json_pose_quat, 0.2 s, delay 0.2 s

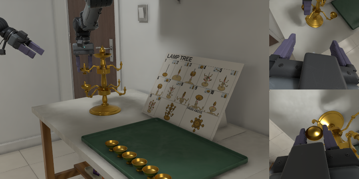R 419 56 189, 0 0 -100, 56 -83 0, 44. L 309 238 275, 24 -77 -59, -95 -30 0, 94. Base. Camera -828 -702 450, 90 36 -25, 37 -93 -2
{"right": {"position": [0.419, 0.056, 0.189], "rotation": [0.001, -0.956, -0.294, -0.002], "gripper": 0.044}, "left": {"position": [0.309, 0.238, 0.275], "rotation": [0.268, 0.717, -0.528, 0.367], "gripper": 0.094}, "base": [0.000, 0.000, 0.000]}

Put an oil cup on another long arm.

{"right": {"position": [0.419, 0.056, 0.179], "rotation": [0.002, -0.956, -0.294, -0.003], "gripper": 0.034}}
